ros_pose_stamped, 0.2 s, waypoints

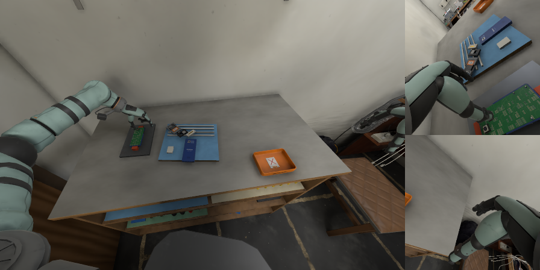R 460 -428 218, 0 0 -100, 100 0 0, 81, tips 13 -10 103, 18 89 104, 3 90 105. L 542 358 71, -5 -4 -100, -36 93 -2, 46, tips 13 1 104, 13 -77 106, 5 -37 62. Base. Head 8 41. Camera 144 13 510, 65 11 -75, 15 -99 -2
right_pose: {position: {x: 0.4598, y: -0.4280, z: 0.2178}, orientation: {x: 0.707, y: 0.707, z: 0.001, w: 0.002}}
right_gripper: {position: 0.0806}
right_thumb: {thumb_x: 0.0126, thumb_y: -0.0103, thumb_z: 0.1033}
right_index: {index_x: 0.0178, index_y: 0.0890, index_z: 0.1043}
right_middle: {middle_x: 0.0034, middle_y: 0.0896, middle_z: 0.1053}
left_pose: {position: {x: 0.5423, y: 0.3585, z: 0.0711}, orientation: {x: 0.182, y: -0.983, z: 0.013, w: 0.025}}
left_gripper: {position: 0.0456}
left_thumb: {thumb_x: 0.0127, thumb_y: 0.0014, thumb_z: 0.1042}
left_index: {index_x: 0.0129, index_y: -0.0768, index_z: 0.1060}
left_middle: {middle_x: 0.0053, middle_y: -0.0369, middle_z: 0.0623}
base: {forward: 0.0000, left: 0.0000, turn_left: 0.000}
head: {pan: 0.148, tilt: 0.718}

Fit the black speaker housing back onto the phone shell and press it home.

right_pose: {position: {x: 0.4601, y: -0.4281, z: 0.2176}, orientation: {x: 0.707, y: 0.707, z: 0.001, w: 0.002}}
left_pose: {position: {x: 0.5489, y: 0.3087, z: 0.0726}, orientation: {x: 0.258, y: -0.966, z: 0.011, w: 0.020}}
left_gripper: {position: 0.0399}
left_thumb: {thumb_x: 0.0127, thumb_y: -0.0030, thumb_z: 0.1041}
left_index: {index_x: 0.0129, index_y: -0.0750, index_z: 0.1054}
left_middle: {middle_x: 0.0053, middle_y: -0.0369, middle_z: 0.0622}
base: {forward: 0.0000, left: -0.0001, turn_left: 0.000}
